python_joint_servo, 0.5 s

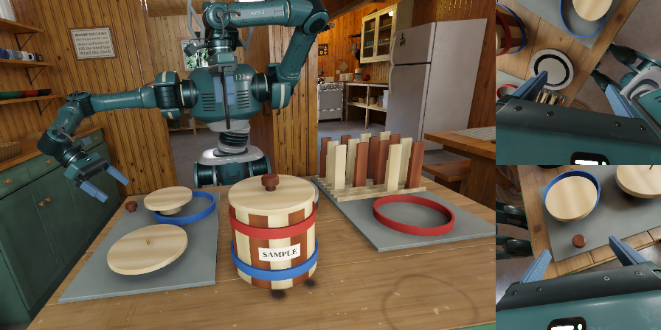R joints 89 88 -104 99 -46 64 94, 392 -357 86, 12 69 -71, 99 -17 0, 110. L joints 133 13 -103 94 132 -87 1, 367 -8 312, 0 0 -100, -96 -27 0, 110. Torso joints 405. Base. Camera 1155 -17 372, -95 7 -32, 10 99 -8
right.servo_j([1.548, 1.541, -1.822, 1.733, -0.801, 1.117, 1.635])
right.gripper.move(0.110)
left.servo_j([2.319, 0.223, -1.789, 1.646, 2.297, -1.511, 0.015])
left.gripper.move(0.110)
torso.move(0.405)
base.move(0.000, 0.000, 0.000)

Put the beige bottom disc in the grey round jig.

right.servo_j([1.562, 1.511, -1.808, 1.745, -0.871, 1.132, 1.676])
right.gripper.move(0.066)
left.servo_j([2.284, 0.197, -1.800, 1.654, 2.267, -1.470, 0.026])
left.gripper.move(0.068)
